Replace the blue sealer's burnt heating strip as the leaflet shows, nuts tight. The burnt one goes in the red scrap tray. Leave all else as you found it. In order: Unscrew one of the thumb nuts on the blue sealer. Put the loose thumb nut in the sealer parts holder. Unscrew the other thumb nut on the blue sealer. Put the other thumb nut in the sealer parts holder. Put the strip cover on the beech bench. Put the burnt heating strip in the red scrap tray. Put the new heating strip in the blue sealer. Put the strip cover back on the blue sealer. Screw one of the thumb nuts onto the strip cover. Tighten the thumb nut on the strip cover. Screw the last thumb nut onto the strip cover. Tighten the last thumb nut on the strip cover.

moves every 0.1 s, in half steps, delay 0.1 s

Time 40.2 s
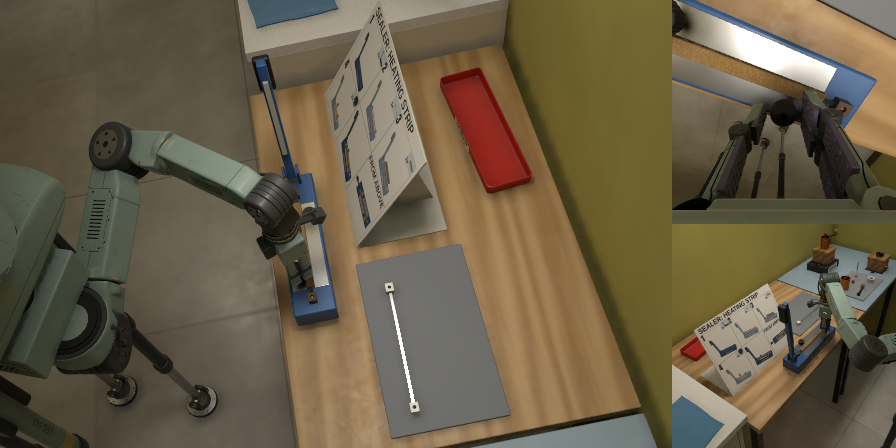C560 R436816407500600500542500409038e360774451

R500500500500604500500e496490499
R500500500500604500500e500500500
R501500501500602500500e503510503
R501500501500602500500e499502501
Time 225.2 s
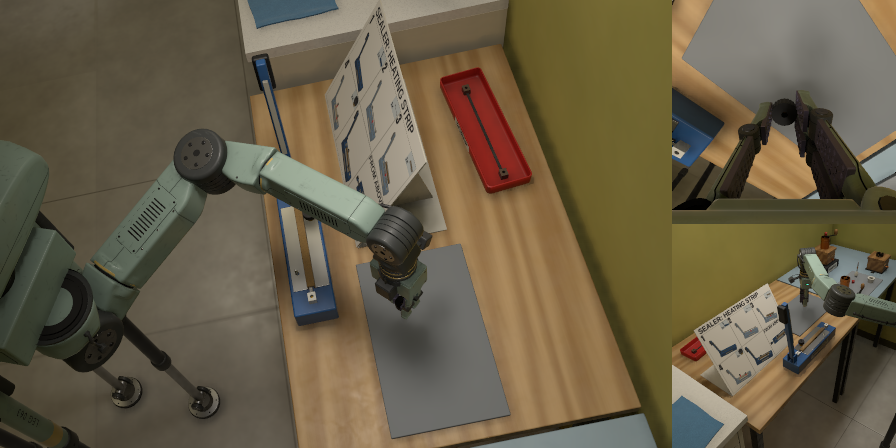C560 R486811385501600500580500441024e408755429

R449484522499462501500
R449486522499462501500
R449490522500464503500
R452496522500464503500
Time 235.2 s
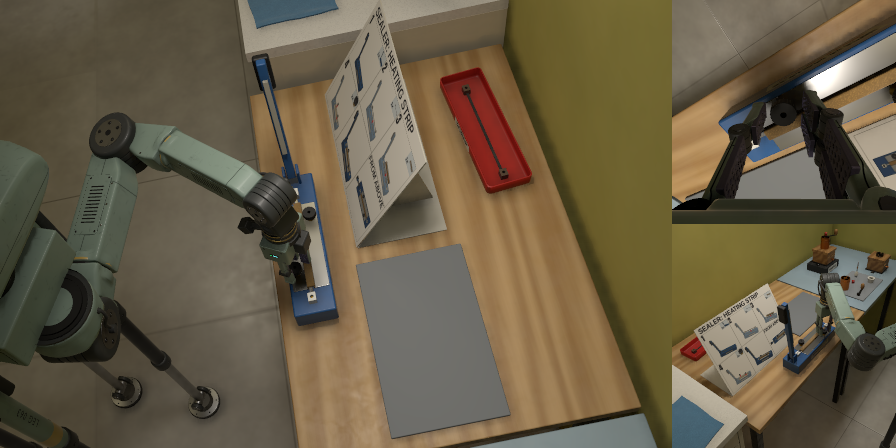C560 R436816407500600500534500594038e360771454

hold
R500500500500484500500
R500500500500464500500
R500500500500444500500
R500500500500426500500
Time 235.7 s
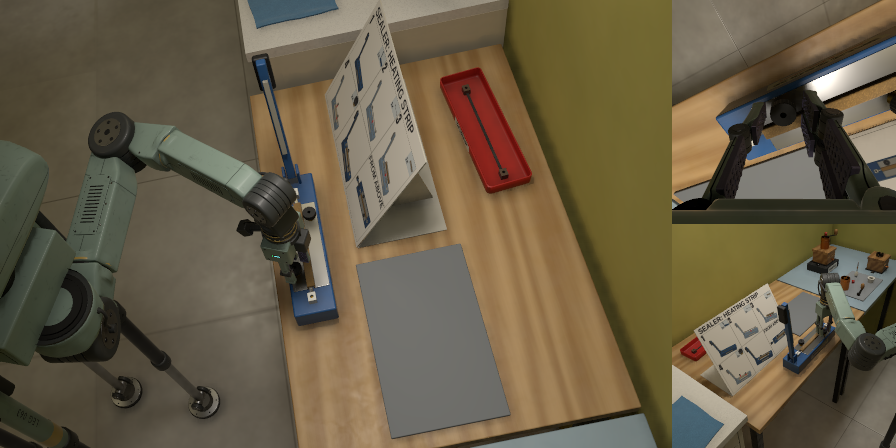C560 R436816407500600500523500597038e360770454

R500500500500410500500
R501500499500402500500
R501500499500398500500e494464494
R500500500500398500500
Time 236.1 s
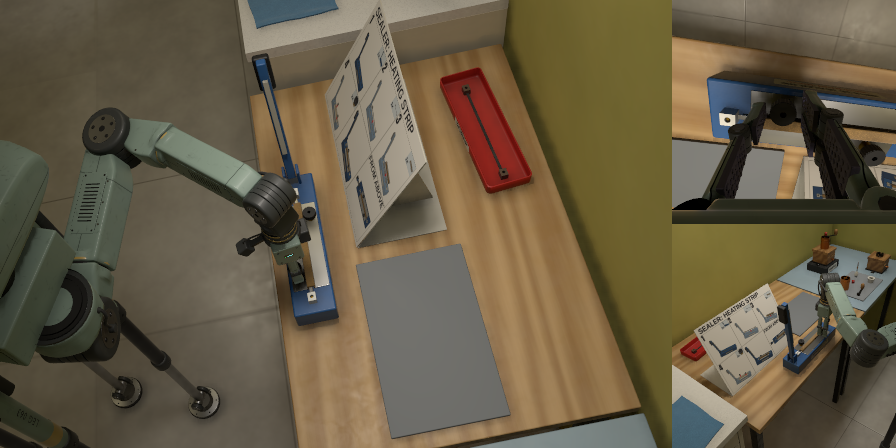C560 R436816407500600500462500592038e359765453

R500500500500398500500
R500500500500398500500
R500500500500398500500
R500500500500398500500
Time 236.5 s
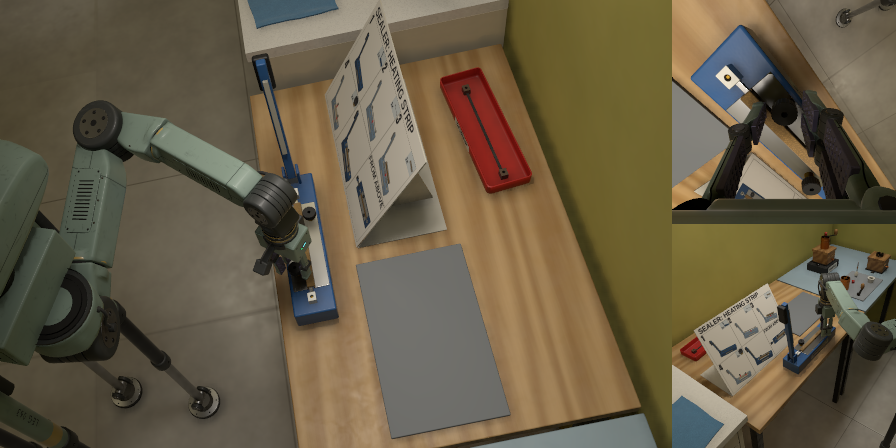C560 R436816407500600500409500541038e358758452

R500500500500398500500
R500500500500398500500
R500500500500400500500e496494499
R500500500500398500500
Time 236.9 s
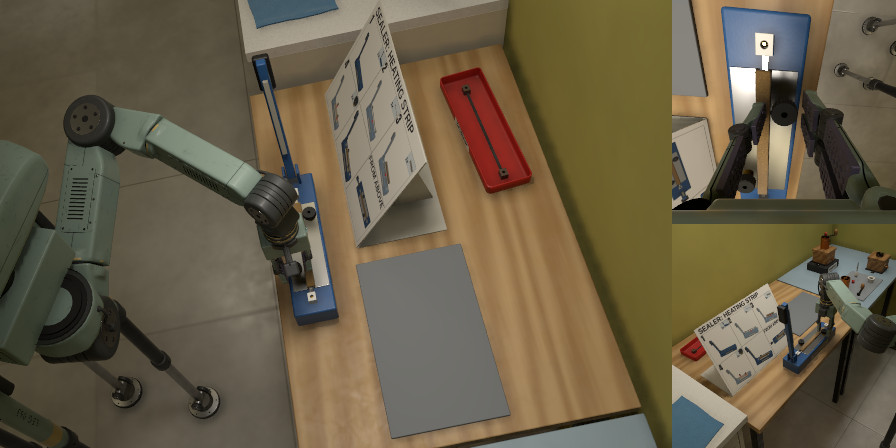C560 R436816407499600500405500468038e357751449

R501500501500396500500e499512504
R499498501500398500500e497508503
R500500500500396500500e497498500
R500500500500396500500e499502501
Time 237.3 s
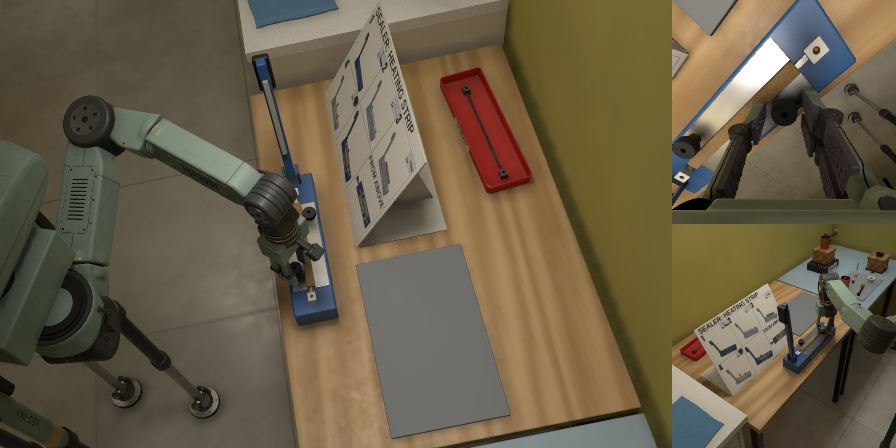C560 R436816407500600499452499412038e356752450

R500500500500398500500
R500500500501398501500e503500500
R500500500501396501500e501504501
R500500500500396500500e500502500
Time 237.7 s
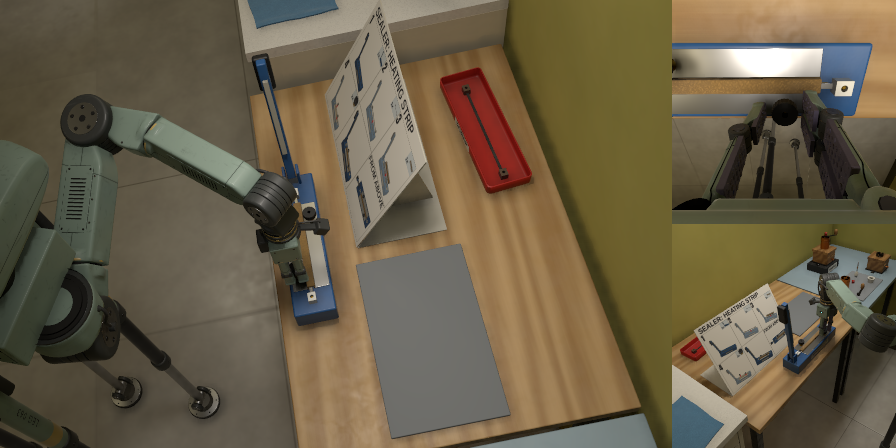C560 R436816407499600500525500403038e356751449

R500500500500396500500e500506503
R499500499500400500500
R500500500500398500500e500500500
R499500501501396501500e501504501
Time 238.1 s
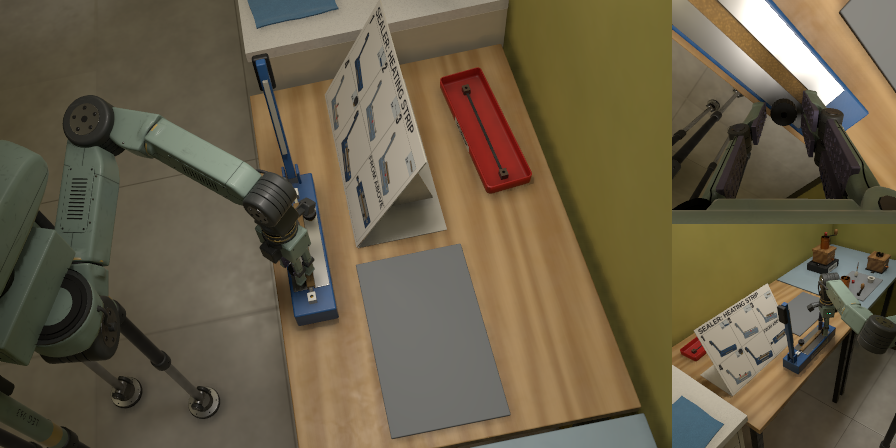C560 R436816407500600499585500447038e356751450

R500500500500398500500
R500500500500398500500e500502500
R500500500500406500500e501508501
R500500500500416500500
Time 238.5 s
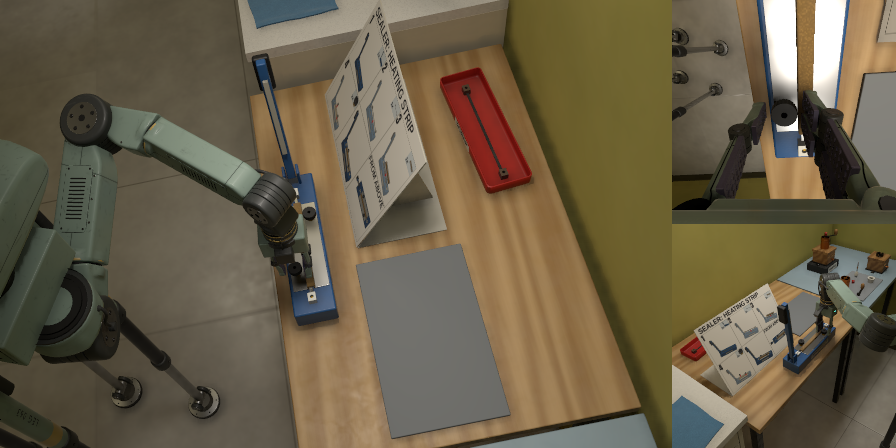C560 R436816407500600500598500519038e356751450

R500500500500436500500
R500500500500452500500
R500500500499474501500
hold
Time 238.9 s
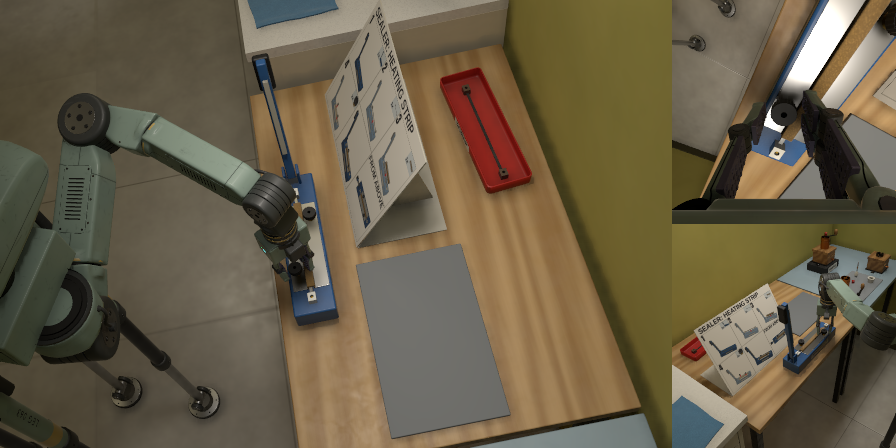C560 R436816407500600500577500564038e356748449

R500500500500500500500
R500500500500500500462
hold
hold
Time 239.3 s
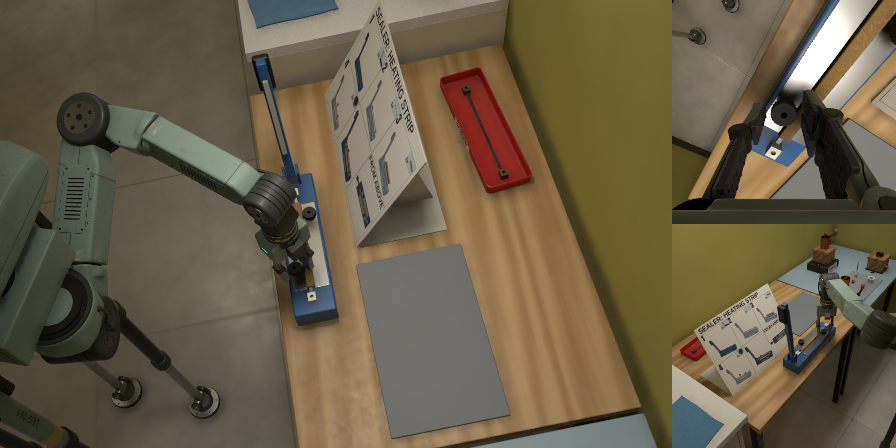C560 R436816407500600499574501567038e356748448

hold
hold
hold
hold
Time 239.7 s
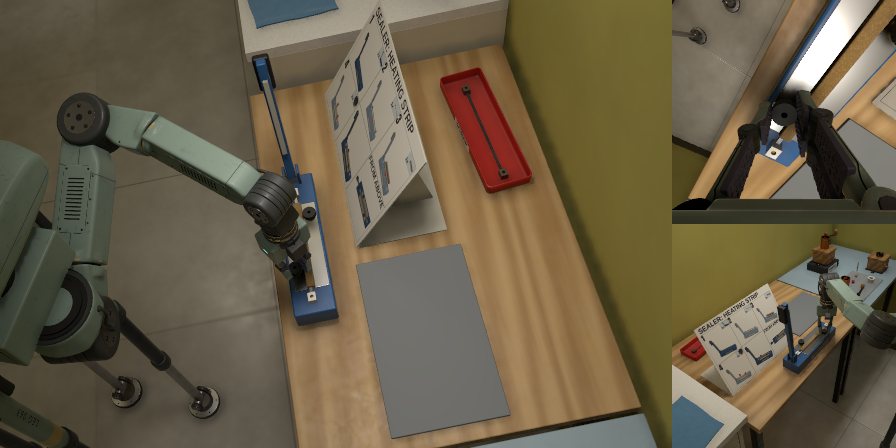C560 R436816407499600499574501567024e356748448

hold
hold
hold
R500500500501518499500
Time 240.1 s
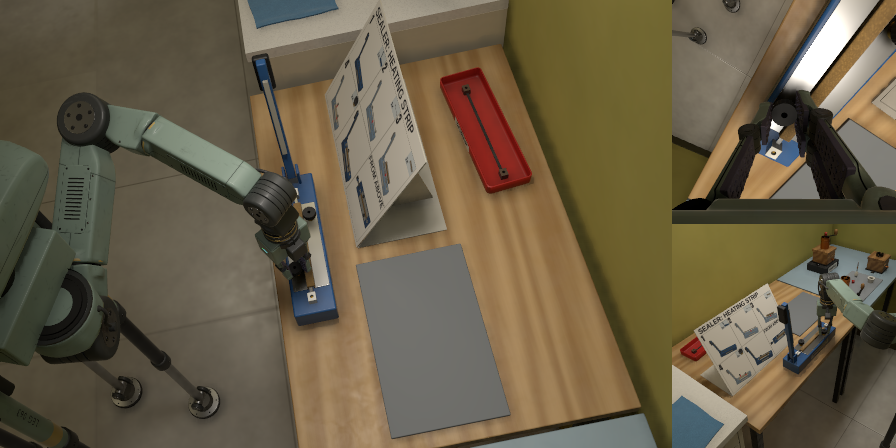C560 R436816407499600499574501567024e356748448

R500500500501538499500
R500500500500558500500
R503500500500574500500e506532511
R501500499500590500500
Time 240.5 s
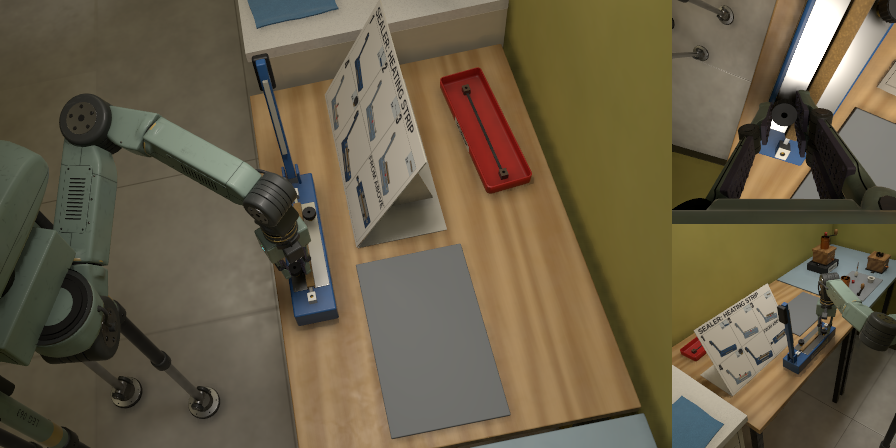C560 R436816407499600499588501547024e356750449

R500500500499598499500
R500500500499602499500
R501500499499604499500
R501500499499604499500
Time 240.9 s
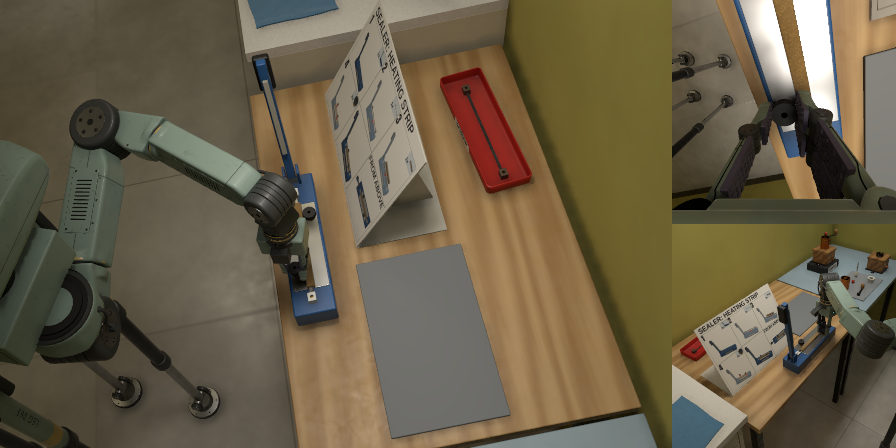C560 R436816407499600500598501480024e357757451

R501500499499602499500
R501500499499604499500e507538507
R500500500499604499500
R500500500499604499500
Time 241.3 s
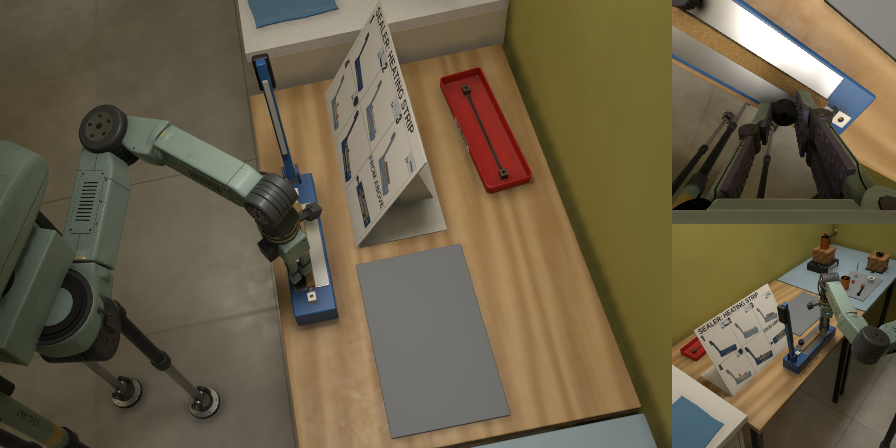C560 R436816407499600500558501419024e359764453

R500500500499604499500
R500500500497604500500e497500500
R500500500497604500500
R500500500497602500500
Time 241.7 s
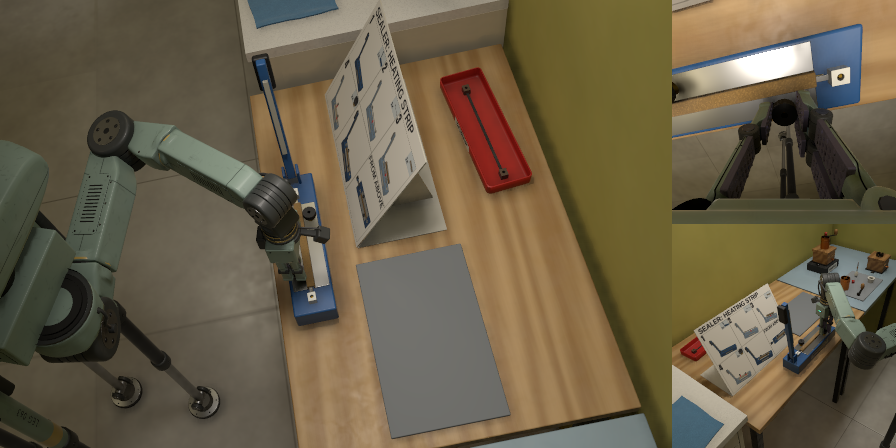C560 R436816407500600500486500401024e360768453

R500500500499602501500e500510503
R500500500499604501500e494484500
R499500501499604501500
R499500501499604501500
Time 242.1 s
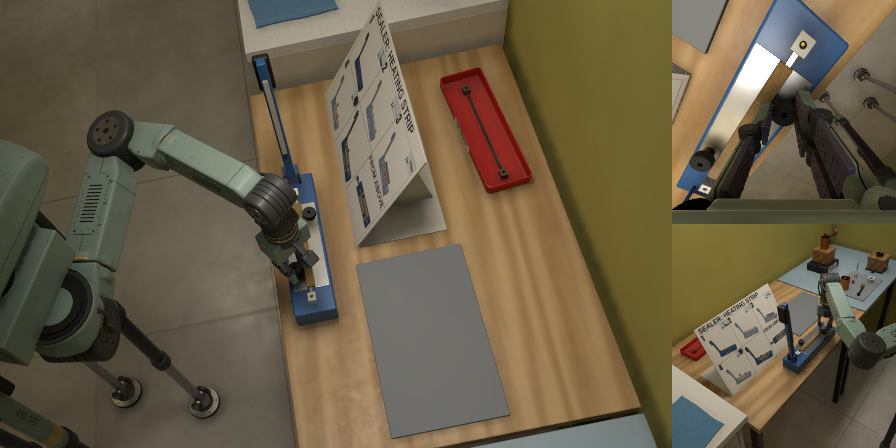C560 R436816407500600500422500437024e359768453

R499498501500604500500e499494499
R500498500500604500500e496484499
R499498501500604500500
R499498501500604500500e506512500
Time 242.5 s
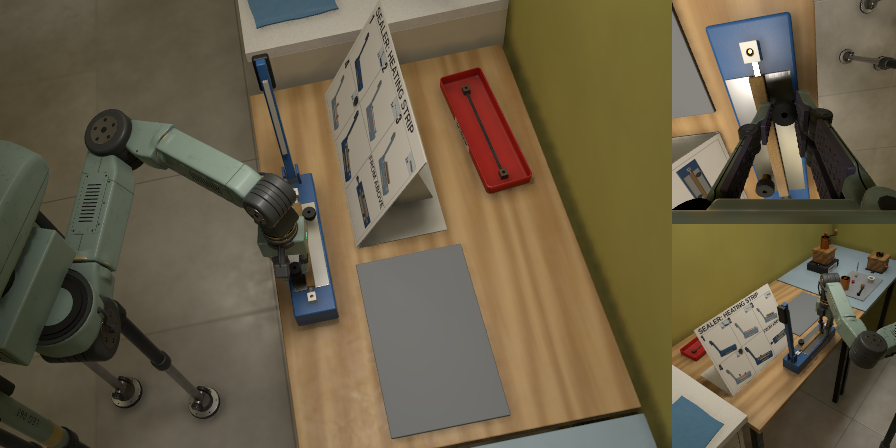C560 R436816407500600500400500508024e359767453

R499498501500604500500e499490499
R499498501500604500500
R500498503500604500500
R500498503500602500500e500500500
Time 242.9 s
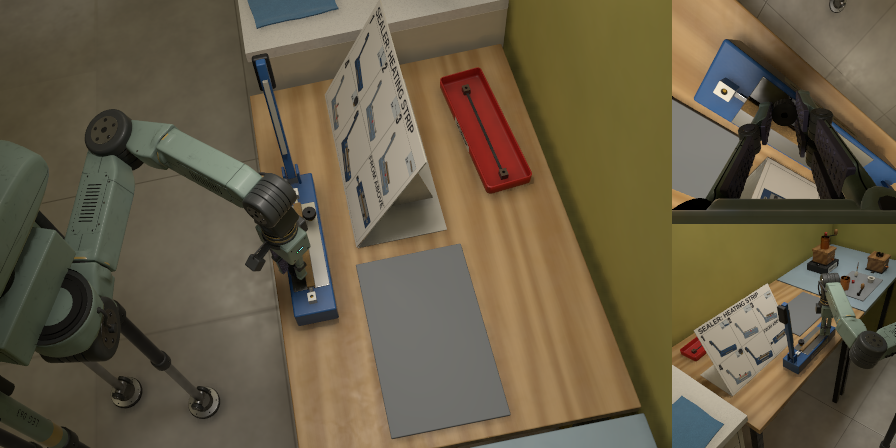C560 R436816407500600500433500574024e359768453

R500498503500602500500e496484499
R500498503500596500500
R500498503500584500500
R501498501500566500500
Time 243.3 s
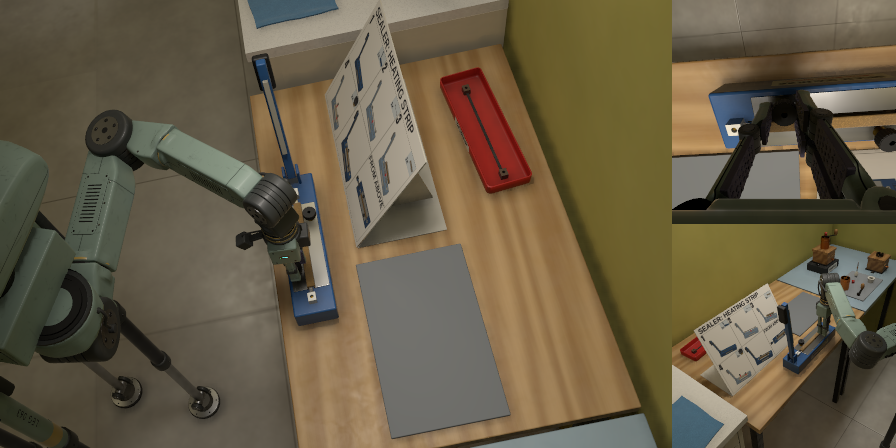C560 R436816407500600500499500600024e359768453

R501498501500548500500
R501498501500526500500
hold
hold
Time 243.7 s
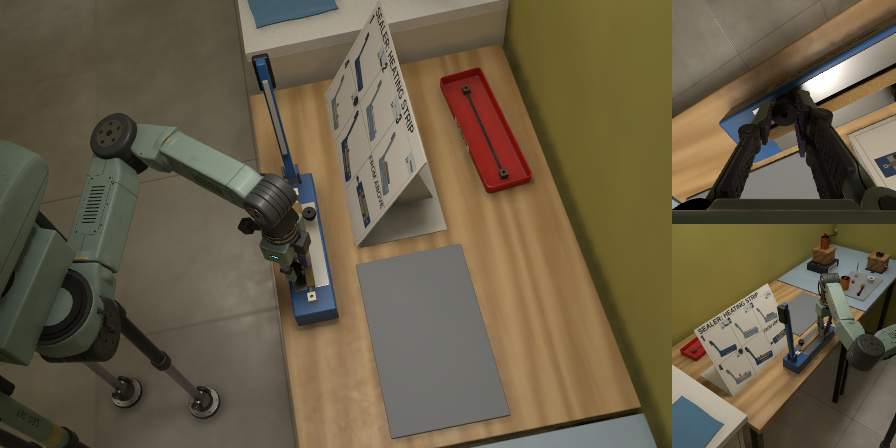C560 R436816407499600500536500593024e360771454

R501498501500498500515
R501500501500498500506
hold
hold
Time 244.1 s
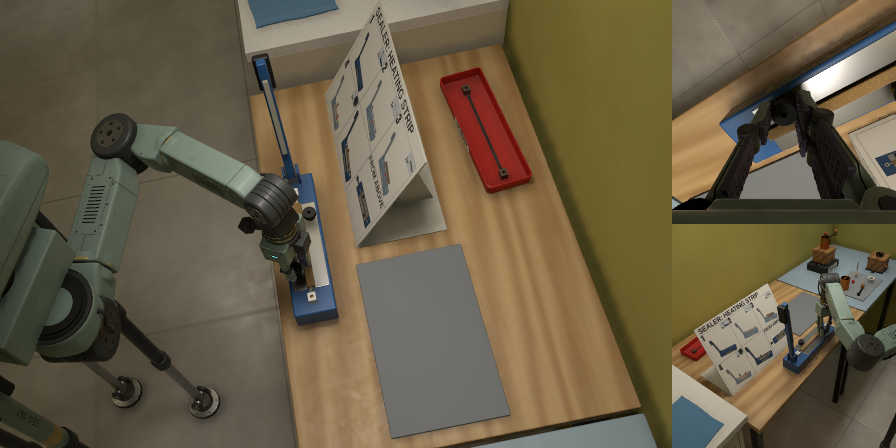C560 R436816407500600500536500593028e360771454

R499500499500500500508
hold
hold
hold
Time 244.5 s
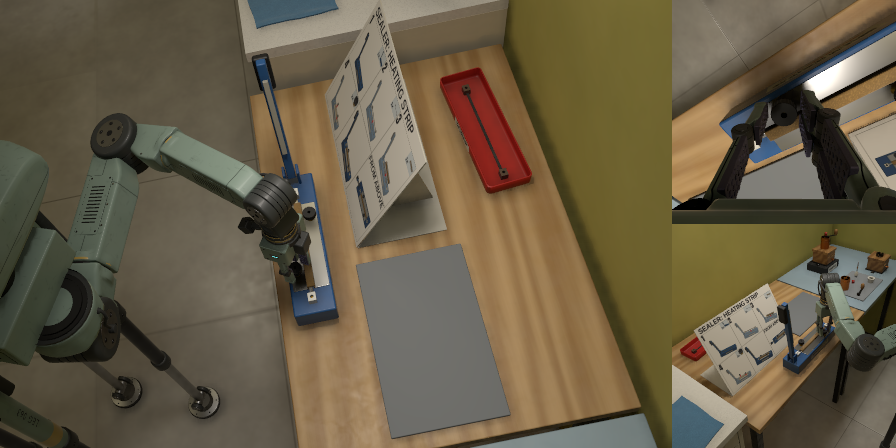C560 R436816407500600500536500593037e360771454

hold
hold
R500500500500484500500
R500500500500464500500
R501500501500442500500
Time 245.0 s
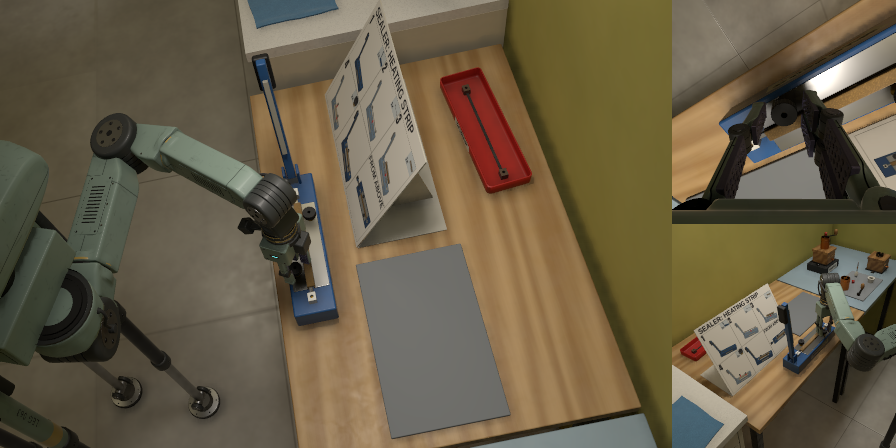C560 R436816407500600500532500595038e360771454

R501500501500426500500
R500500500500410500500e492472497
R500500500500402500500
R500500500500400500500
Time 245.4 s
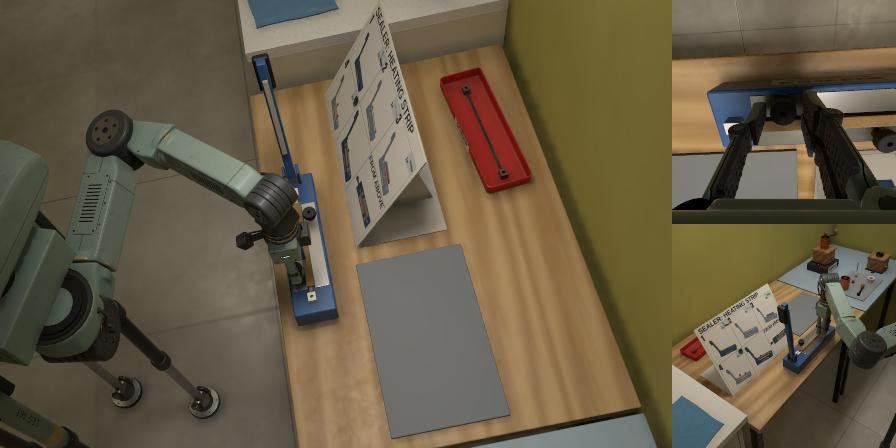C560 R436816407500600500480500598038e359767453

R500500500500396500500
R500500500500398500500
R500500500500398500500
R500500500500398500500
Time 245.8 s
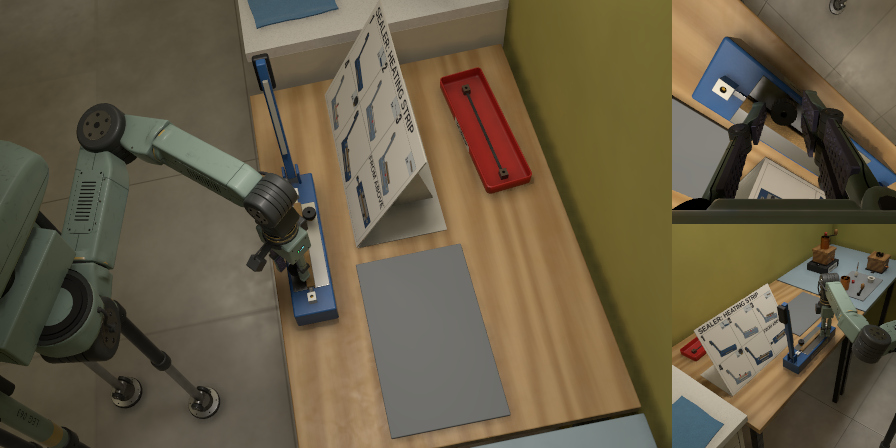C560 R436816407500600500419500558038e358761452

R500500500500396500500
R500498500500396500500e492458489
R500500500500398500500
R500500500500398500500e496492499
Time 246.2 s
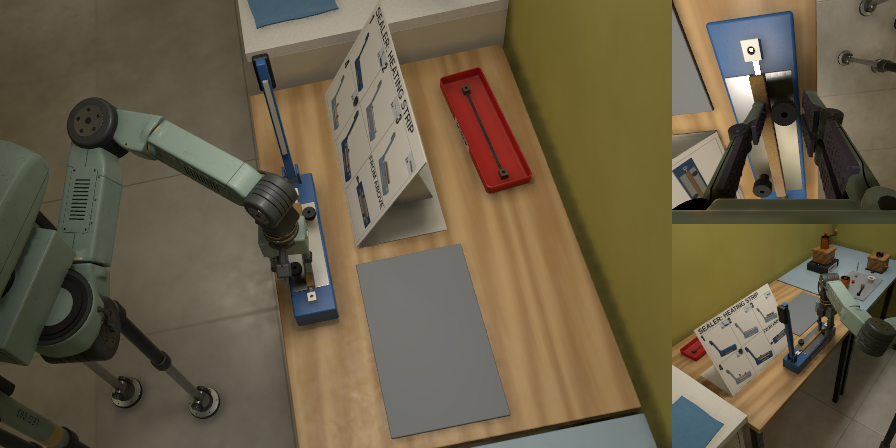C560 R436816407500600500401500486038e357753450

R500500500500398500500e499504501
R500500500500398500500e499496499
R500500500500398500500e500502500
R500500500500398500500e501498499
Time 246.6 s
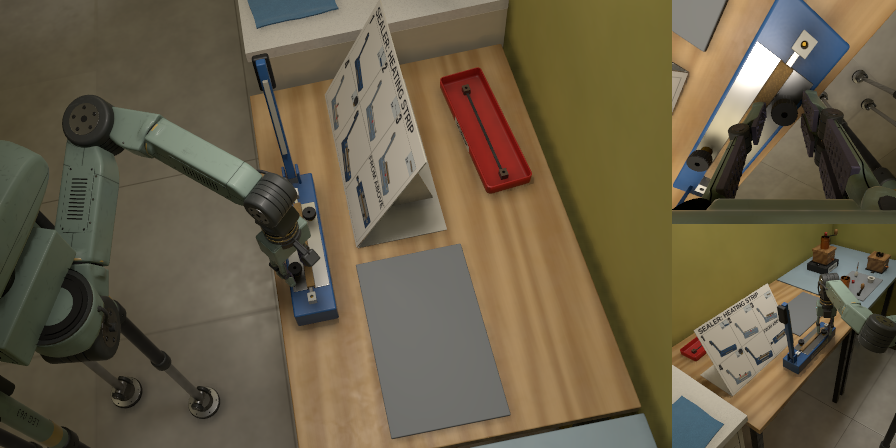C560 R436816407500600500437499422038e356751449

R500500500500398500500e504508501
R500498500501398501500e501502501
R500500500500396500500e500496497
R500500500500398500500e500502500
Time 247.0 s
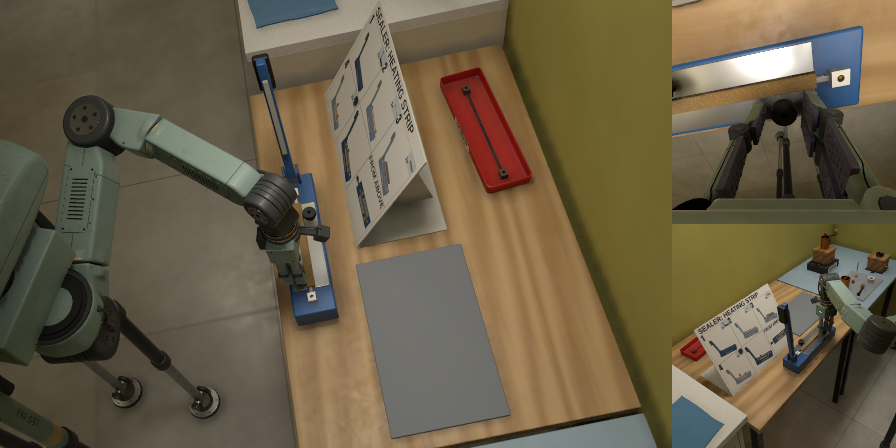C560 R436816407500600500507500400038e356752450

R499500499500398500500
R500500500500398500500e500500500
R499500501501396501500e500506503
R500500500500396500500e501504501
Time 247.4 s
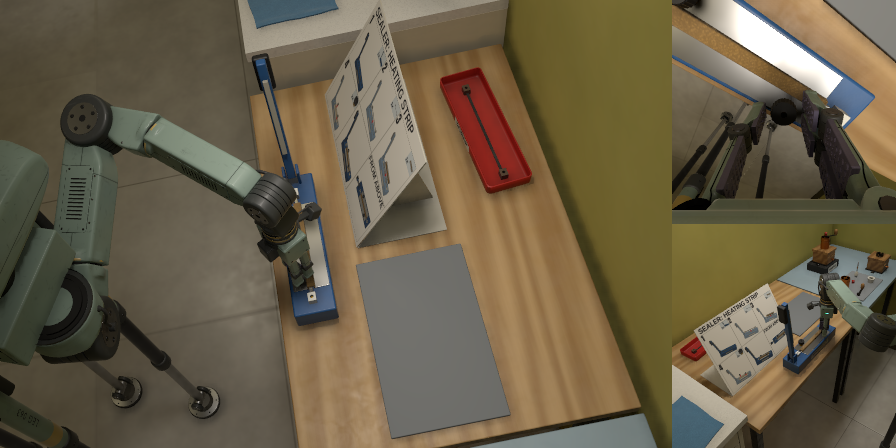C560 R436816407500600500573500431038e356751449

R501500499500398500500e501504501
R500500500500396500500e499496499
R500500500500396500500
R500500500501406501500e500482494
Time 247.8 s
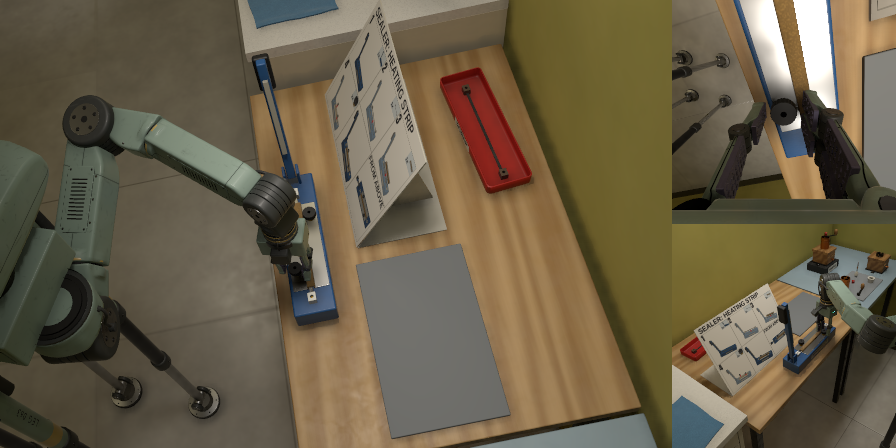C560 R436816407500600500600500500038e356751450

R500500500500416500500e503508503
R500500500499434501500
R499500501500452500500
R500500500500474500500
